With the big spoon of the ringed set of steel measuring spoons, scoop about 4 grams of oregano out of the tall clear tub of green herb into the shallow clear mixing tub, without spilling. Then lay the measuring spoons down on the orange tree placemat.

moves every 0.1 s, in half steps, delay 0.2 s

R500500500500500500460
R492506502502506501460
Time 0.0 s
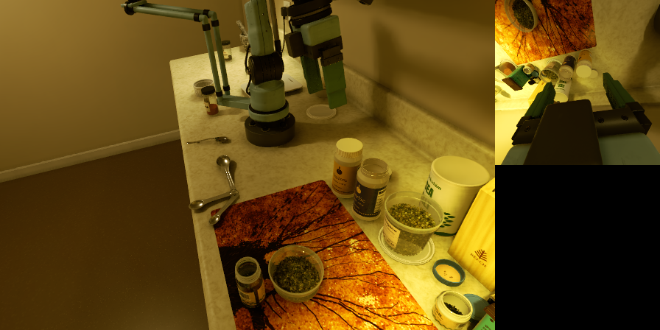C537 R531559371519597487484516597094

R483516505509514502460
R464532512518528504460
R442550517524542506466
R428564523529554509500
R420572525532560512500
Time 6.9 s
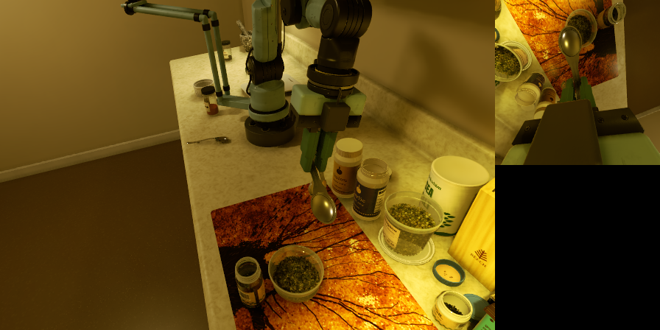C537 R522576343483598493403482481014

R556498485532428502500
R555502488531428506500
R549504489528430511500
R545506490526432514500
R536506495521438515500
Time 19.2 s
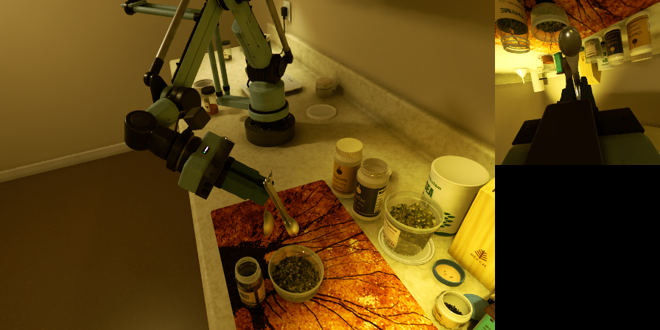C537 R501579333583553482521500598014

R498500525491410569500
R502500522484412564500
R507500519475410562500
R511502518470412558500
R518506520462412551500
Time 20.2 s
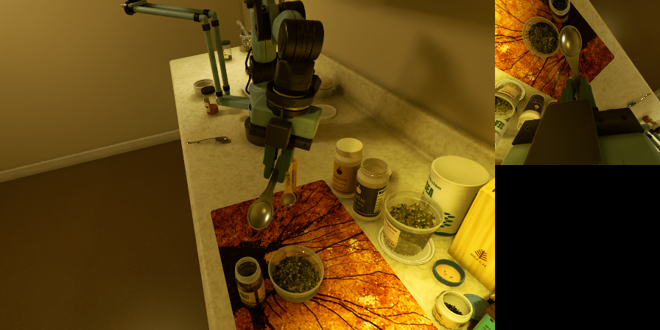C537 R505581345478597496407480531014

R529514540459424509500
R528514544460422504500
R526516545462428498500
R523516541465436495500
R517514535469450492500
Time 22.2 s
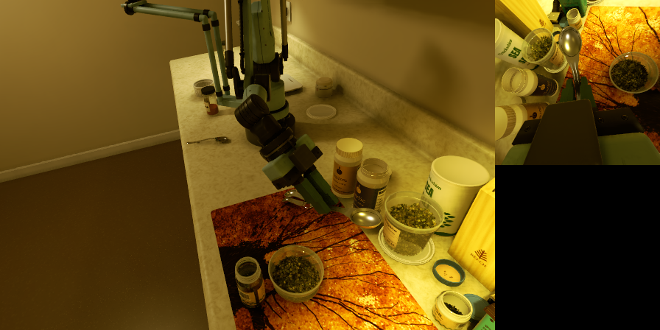C537 R528600339553573456427514433014

R511554480513502532500
R507548486512502528500
R504536491507500517500
R503524495
R501514498501500502500
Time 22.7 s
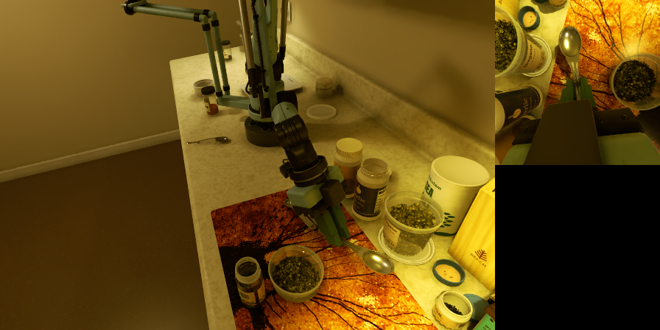C537 R532614332531588465423502436014

R501508498
R500504500
R500502500
hold
hold
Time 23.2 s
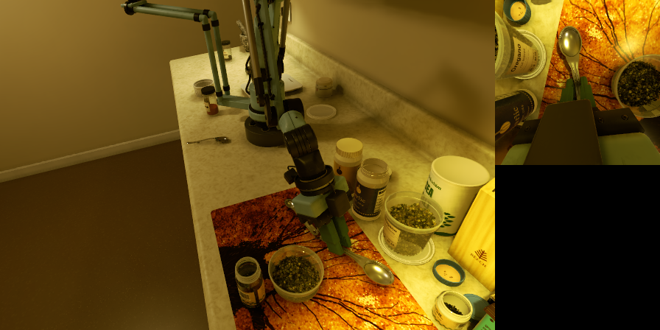C537 R532618332528590466423500436014

R500500500500500500533
hold
hold
hold
hold
hold
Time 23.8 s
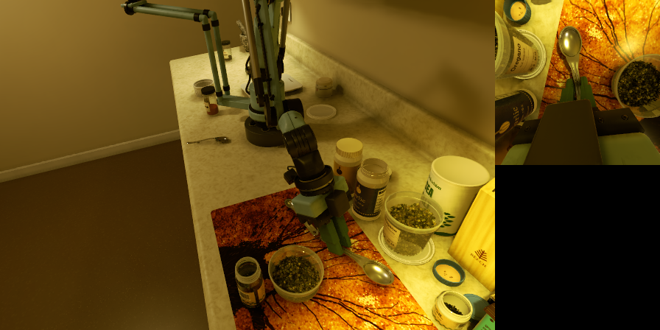C537 R532618332528590466423500436021

hold
R499492502
R497482503
R494460508
R490438511
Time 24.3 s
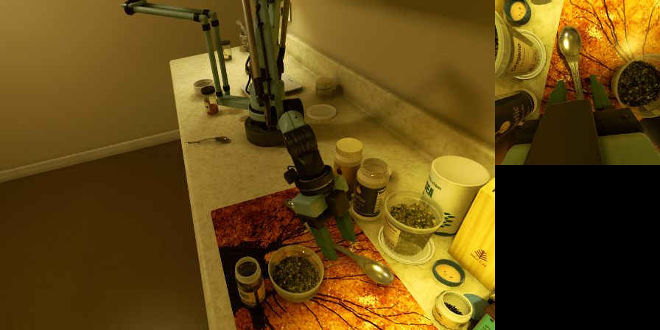C537 R532618332528590466423500436047

R488420516
R484410517
R486414516
R487426514
R492450510
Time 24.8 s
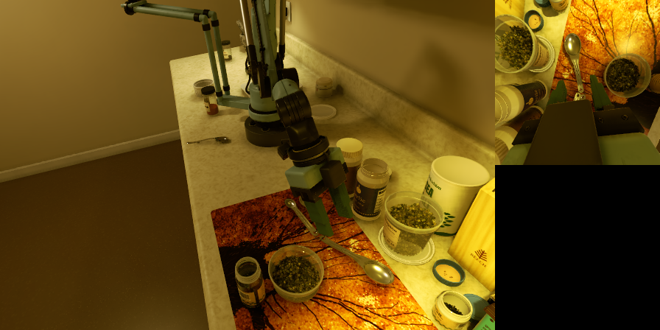C537 R529602335528590466423500436047

R497478505
R500494500
hold
hold
hold
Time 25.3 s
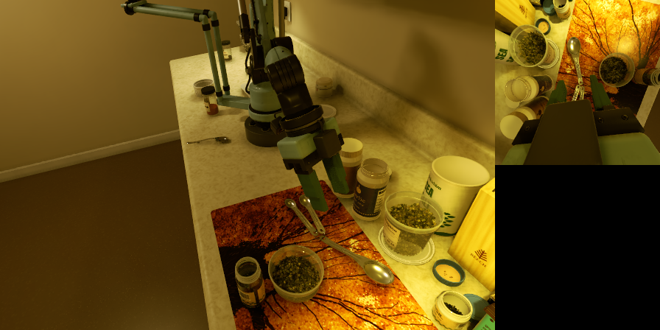C537 R528591337528590466423500436047

hold
hold
hold
hold
hold
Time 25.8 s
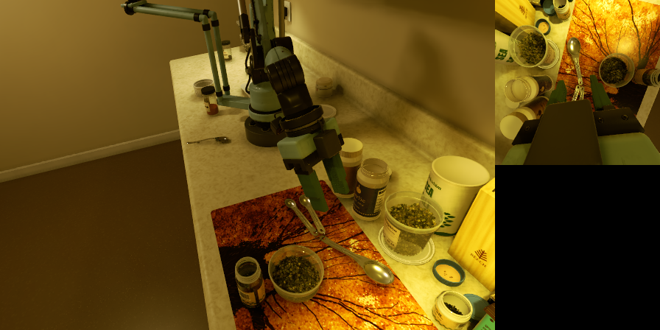C537 R528591337528590466423500436047

hold
hold
hold
hold
hold
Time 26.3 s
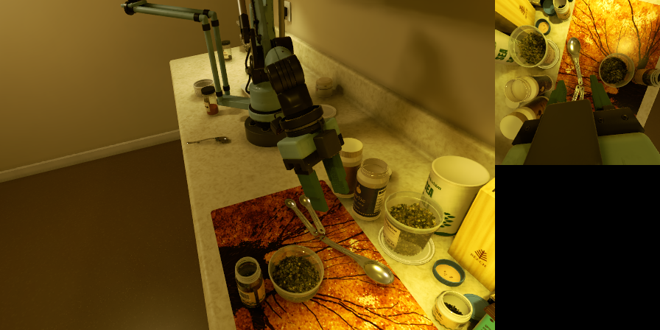C537 R528591337528590466423500436047

done
